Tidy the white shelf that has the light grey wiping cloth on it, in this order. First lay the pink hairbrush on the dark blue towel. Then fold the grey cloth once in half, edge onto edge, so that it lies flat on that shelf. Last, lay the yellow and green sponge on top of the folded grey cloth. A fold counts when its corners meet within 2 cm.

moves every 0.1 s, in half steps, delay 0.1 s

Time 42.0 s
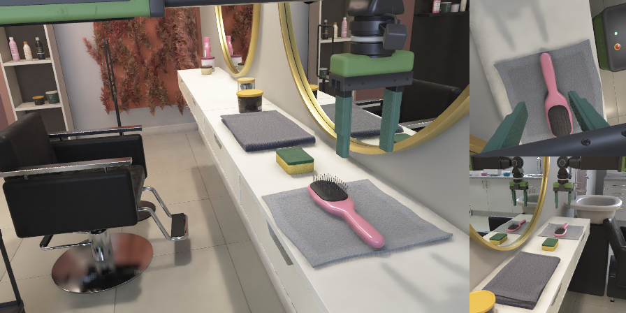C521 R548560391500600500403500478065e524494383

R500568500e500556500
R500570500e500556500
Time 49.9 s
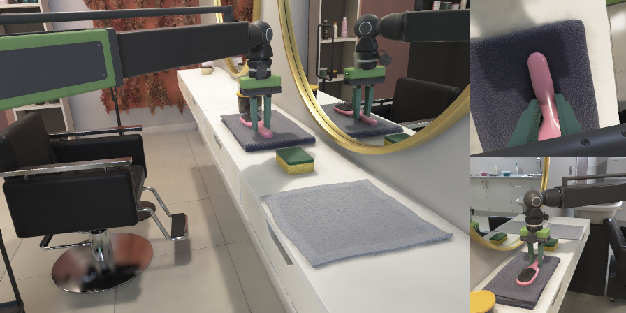C521 R514585518500600500403500476025e500518498

R500500500500500500529
hold
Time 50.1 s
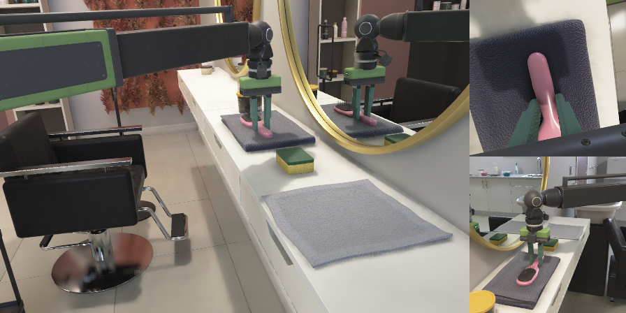C521 R514585518500600500403500476025e500518498

hold
hold
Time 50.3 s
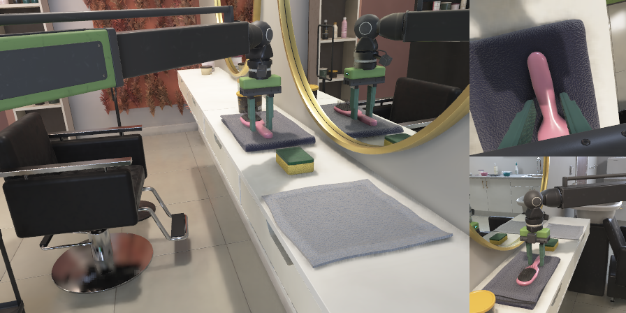C521 R514585518500600500403500476054e500518498

hold
hold
R500500500508500502500
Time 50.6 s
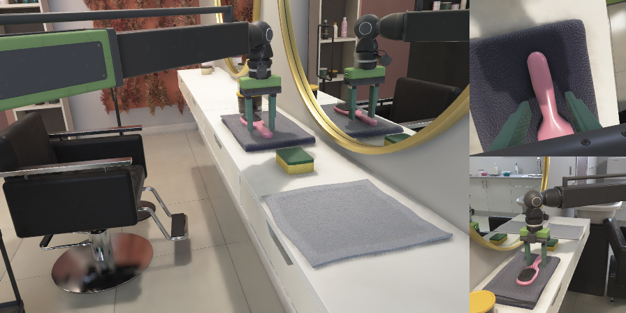C521 R514585518500600500403500476054e500518498

R501498498521500503500
R502494492532500506500
